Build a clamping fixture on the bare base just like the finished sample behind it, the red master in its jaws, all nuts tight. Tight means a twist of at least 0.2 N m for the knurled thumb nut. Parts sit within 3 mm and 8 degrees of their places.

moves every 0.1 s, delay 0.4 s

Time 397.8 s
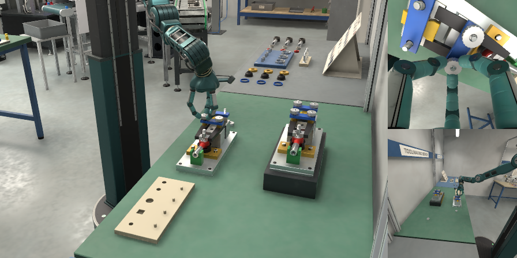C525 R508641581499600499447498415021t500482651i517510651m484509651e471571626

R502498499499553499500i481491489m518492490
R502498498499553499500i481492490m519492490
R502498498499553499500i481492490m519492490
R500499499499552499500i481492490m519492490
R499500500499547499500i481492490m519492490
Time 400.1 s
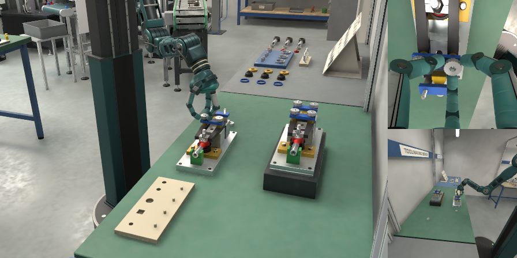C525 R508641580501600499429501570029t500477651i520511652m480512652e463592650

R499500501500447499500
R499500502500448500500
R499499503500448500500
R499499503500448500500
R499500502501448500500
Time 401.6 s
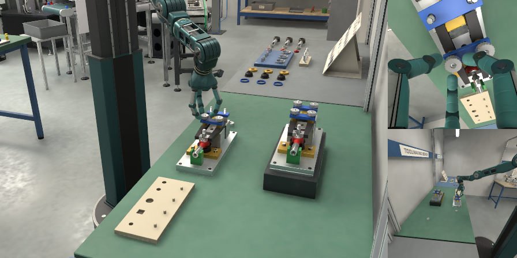C525 R507640581504600494548493413035t500475652i523513653m478513653e481559622

R499501500502448503500
R499501500501448502500
R500500499500448501500
R500501499499448500500
R501501498499448500500
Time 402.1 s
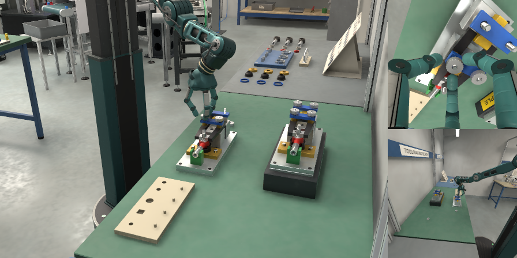C525 R507640581501600500600499490035t500475652i523513653m478513653e485567630

R502501498499449500500
R502500499499448500500
R501500499500448500500
R501500499500449500500
R501502501500448500500
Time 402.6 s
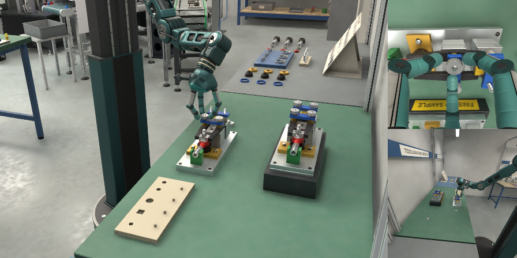C525 R508640580500600500564500577035t500475652i523513653m478513653e477584644

R500503502499453500500
R499503502499472499500
R499503502500491499500
hold
hold
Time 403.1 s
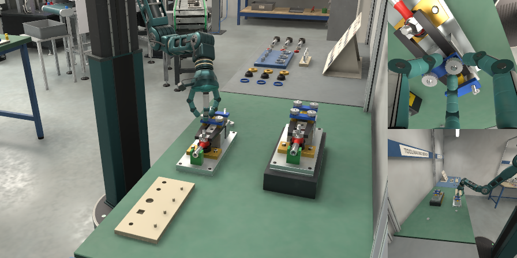C525 R508641580499600500474500597035t500475652i523513653m478513653e467592651

hold
Rt500502501i497498500m504498500
Rt500504501i495497500m505497500
Rt500505500m505497500
Rt500502499i499499499m502499499
Rt500505498i494497497m507496497
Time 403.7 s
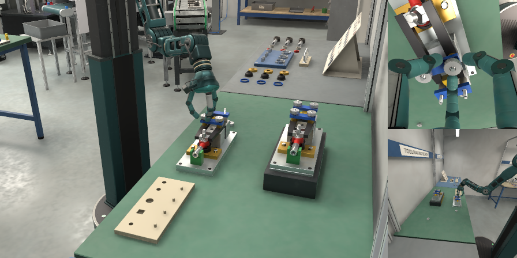C525 R508641580500600500466500594035t500475652i522513653m478513653e466592651

Rt500510496i488493494m513492493
R500499500500504500500t500508497i489494495m512493494
R500498498500523500500t500508496i488493494m513492493
R500497496500542500500t500509496m514492493
R499497497500551500500t500510496i487493494m515491492
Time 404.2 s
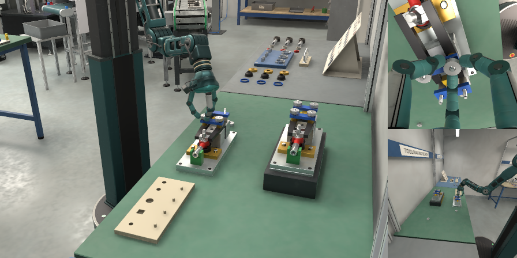C525 R508641580500600500467500594022t500481652i517510651m483510652e466592651

R499497498499553500500t500511495i485492492m517490490
R498497499499553501500t500512494i483490490m519489489
R497497499500552501500t500513494i482490490m520489488
R496497500500552500500
R496496502500552500500t500512494
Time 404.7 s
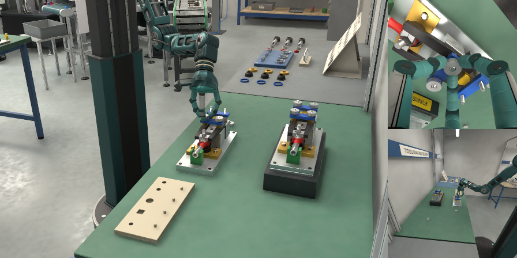C525 R508641580501600500537499593021t500482651i516509651m483510652e473588648

R496497502501553501500
R496497502501553500500
R496497502499553499500
R497497502498553497500
R498497502498553496500
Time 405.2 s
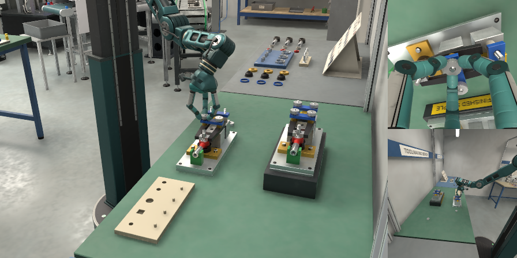C525 R508641580501600499598499522020t500482651i516509651m483510652e483574636

R498497502499552495500i481490489m520489488
R499497501501553495500
R499498501503553496500i481490488m520489488
R500498502504552498500i481490488m520489488
R500498502505553499500i480490488m520489488
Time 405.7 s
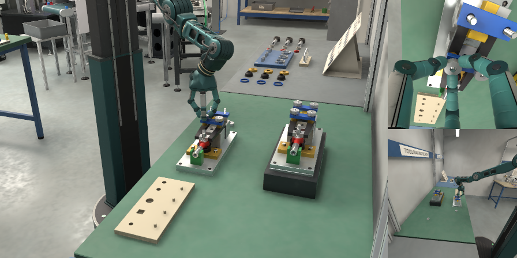C525 R508641581503600493573493432020t500483651i517510652m483510652e484561625

R500497503506553499500i480490488m520490488
R500497504505553499500i480490489m520490489
R500497504503552499500i480490488m520490488
R501497503501552499500i480490488m520490489
R501497502500552498500i479490488m519490489
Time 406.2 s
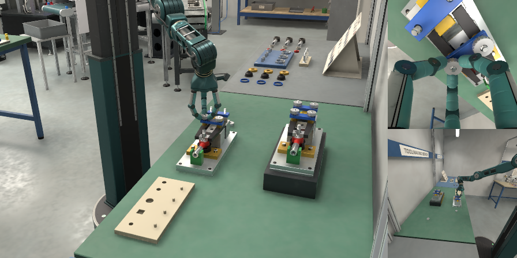C525 R508641581500600497483497402020t500483651i517510652m484509652e476563622

R501498501500552498500i479490488m520490489
R501498500500553498500i479491488m520491489
R502497499500553499500i480491488m519491489
R502497498499552499500i480491488m520491489
R502497498499552499500i480491488m520491489
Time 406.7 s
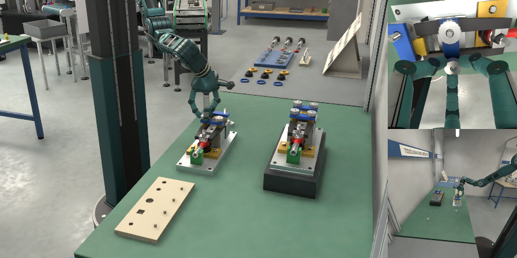C525 R508641581499600500409499459020t500482651i517510652m484509652e466581634

R500499500498553499500i480491489m520491489
R499500501498548499500i480491489m520491489
R499500501499528499500i480491489m520491489
Ri480491489m520491489
Rt500509496i483493491m517493491
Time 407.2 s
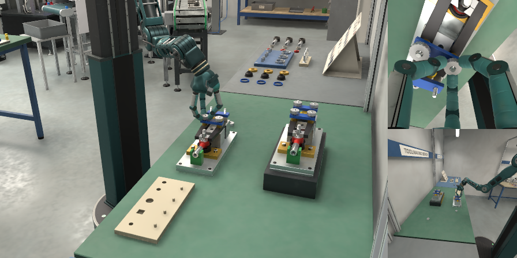C525 R508642580499600501415499553020t500482651i516509651m484509652e463591647

Rt500507497i486495493m514494493
Ri486495493m514494493
Ri486495493m514495493
R499500501i486495493m514495493
Ri486495493m514495493
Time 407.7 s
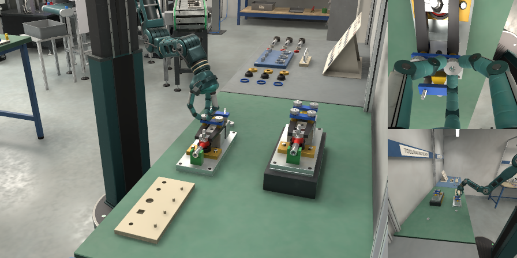C525 R508642580501600500430501572021t500481651i516509651m484509652e463592650

Ri486495493m514495493
Rt500510496i484494492m516494492
Rt500511495i482493491m518492491
Rt500512494i481492490m519492490
Rt500506498i491496496m509496496
Rt500499500i501500500m499500500
hold
R499500501t500498500i501501500m499501500
R499500501t500498500i502501500m498501500
Rt500498500i502501500m498501500
Ri502501500m498501500
Rt500499499
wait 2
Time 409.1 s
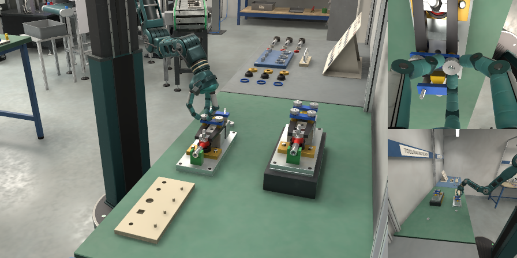C525 R508642581500600500430500572028t500477652i519511652m481511652e463593650

R502498499500487500500t500500501i501501500m499501500
R504495498500465501500t500499501
R503495498500451500500i502501501
R501497499500447499500m499501500
R500499501500446500500t500499500
R499499503500446500500
R499499503501446500500
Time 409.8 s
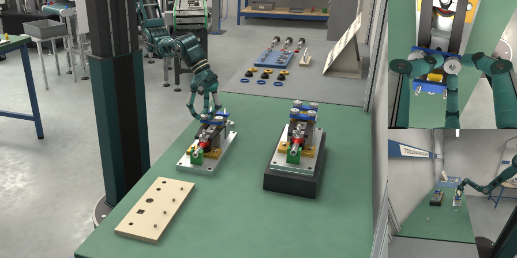C525 R509640580499600500411499545031t500476652i521512652m479512652e463590645

R499500503501447500500
R499500503500447500500
R499500502500447500500
R499499500500446500500
R499498499498447500500
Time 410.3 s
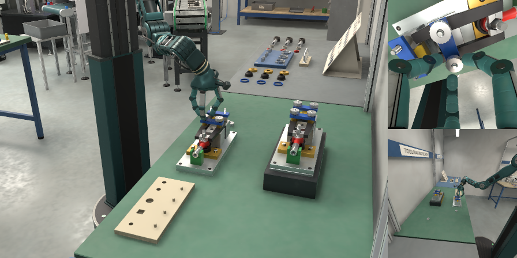C525 R508640581500600499415499448034t500475652i522513653m478512652e467579631

R499498499496447500500
R499499500496446500500
R499499500497446501500
R500500500498446502500
R500501500500447503500
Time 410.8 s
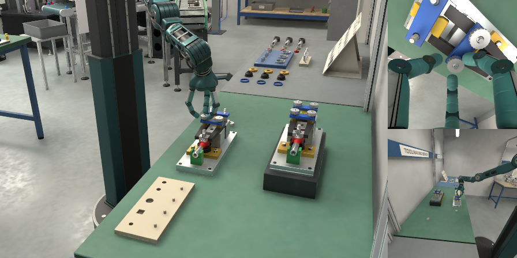C525 R508640581502600496508496400034t500475652i522513653m478512652e478560621

R499501500502447505500
R499501500502450504500
R498501500501454502500
R498501501500457501500
R500500500499454501500
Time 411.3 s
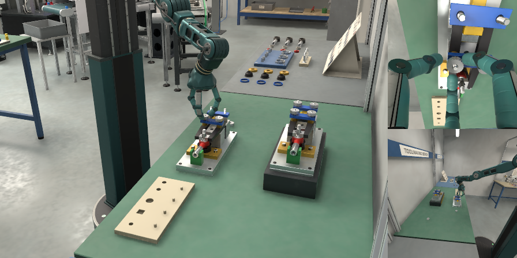C525 R507640581503600497583496445034t500475652i522513653m478512652e486559625

R502501498499449501500
R503502499500447500500
R504503500500450500500
R503504500499469500500
R502504500499489500500
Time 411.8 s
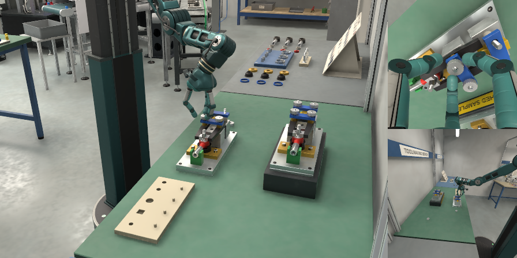C525 R506640581500600500595500530034t500475652i522513653m478513652e481577639

hold
hold
hold
R500500501
Rt500502500i497498499m502499500
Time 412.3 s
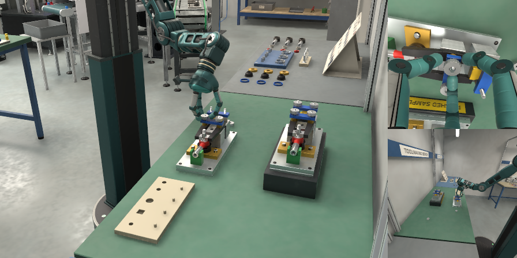C525 R508641580500600500563500578034t500475652i522513653m478513652e477584645

Rt500508500i492495499m507496500
Rt500504500i497499499m502499500
Rt500507497i490494496m509495496
Rt500514493i482489489m519489489
Rt500515493i481489489m520488489
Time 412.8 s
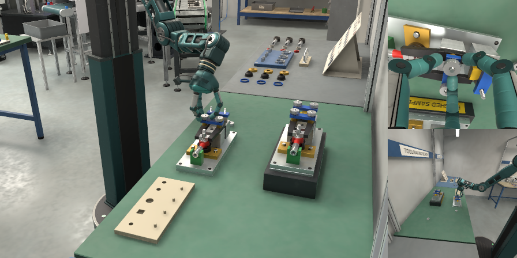C525 R508641581500600500563500577032t500476652i521512652m479512652e477585645

R499499500500504500500t500515493i481489489m520488488
R498498499500521499500t500516492i480489488m521488487
R496496499500540499500t500515492
R496496501500549500500t500517490i478487485m525486484
R495496502500551501500t500519489i474485482m528484481
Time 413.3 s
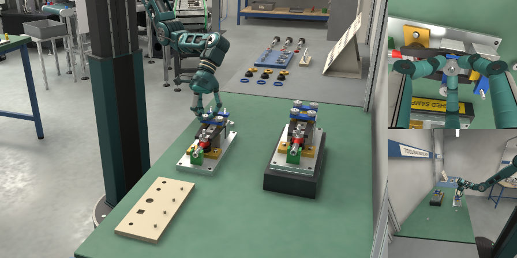C525 R508642581500600500564500577021t500481651i515509651m483510651e477584645

R495496502501548500500t500522487i472484479m531482478
R496497501501543500500t500521488
R497497501500543499500
R497497501497547497500
R498497501497550496500
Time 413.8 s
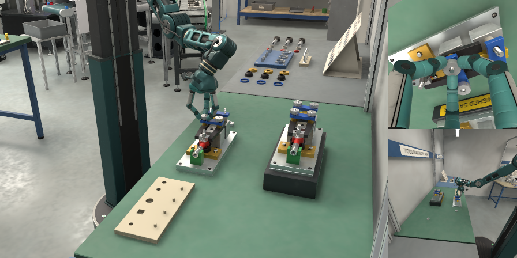C525 R508642581501600499599499511020t500483650i515508651m482510651e484571633

R498496501499552496500
R498497501501553496500
R498497501503552497500i471484478
R499497502504552498500
R499497503506552500500
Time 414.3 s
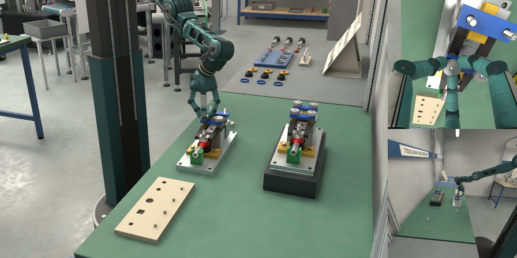C525 R508642581503600494573493432020t500483650i515509651m483510651e484558623

R498496504506549500500
R498496505504546500500
R499496506502543499500t500520489i470484477m530483478
R499497504500546499500
R499498502500548499500t500519489i469483476
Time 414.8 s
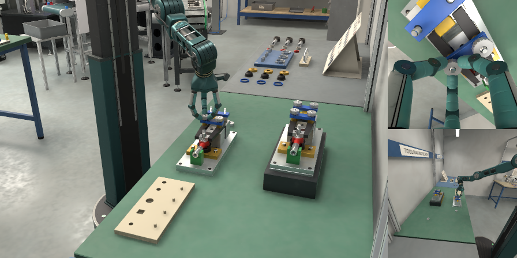C525 R509642581500600497485498401019t500483650i515509651m483510651e476563621

R499498501500543499500
R499499501500535499500
R499499501500532499500i469483476m529484479
R500499501500531499500i469484476m529484479
R500498501500530499500i469484477m529485480
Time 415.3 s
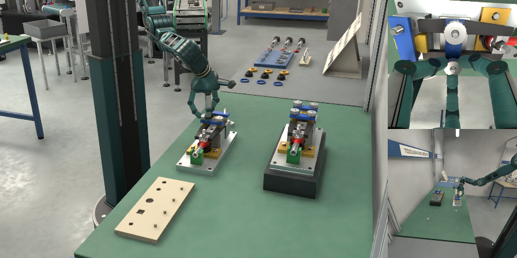C525 R508642580499600500417499445019t500483650i516509651m484509651e467580632

R500498501499530499500
R500499501499531500500
R500500502500530500500t500522488i470484478m530484479
R501500502500519499500i473485479m529484479
hold
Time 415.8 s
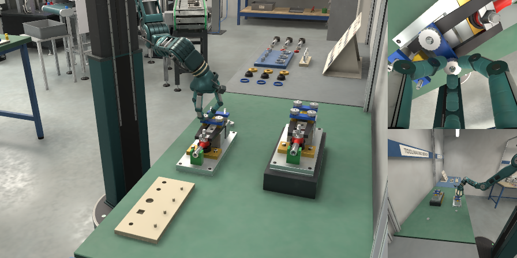C525 R508642580500600500400500498020t500482651i515509651m484509651e463587641

R501500502499502500500
hold
hold
Rt500519490i477487484m523487485
Rt500507497i490495495m509495495
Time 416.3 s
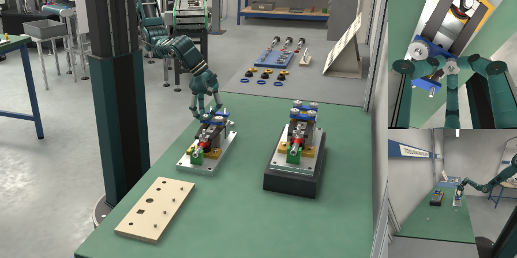C525 R508642580500600500405500530019t500481651i514508650m484509651e462590645

Rt500499500i500500501m499500500
Rt500499500i501500500
Rt500498500m499501500
Rt500498500i501500499m498501500
Rt500498500
Ri500500499
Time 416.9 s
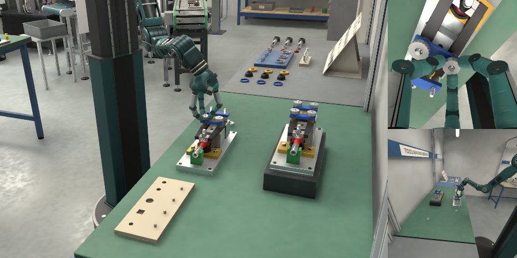C525 R508641580500600500405500531024t500479651i517510652m483510651e462590645

R500498500t500500499
R500491500t500501500
R500484500
R500487499m499500500
Rt500498501i503502501m498501501
Rt500497501i504502502m497502501
